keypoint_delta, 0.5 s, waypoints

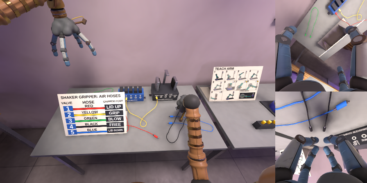R 359 682 551, 27 79 55, -31 -47 83, 29, tips 0 -24 179, 24 0 179, 0 25 178, -24 0 179. L -361 305 633, 0 100 0, 100 0 4, 195, tips 0 110 179, 110 0 179, 0 -110 179, -110 0 179. Base. Camera 781, 0 70 72, 100 0 0

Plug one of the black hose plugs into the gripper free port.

R545547496511497494515505489i500500500m500499500r500500500 L501500500499500500499499500 B500500500
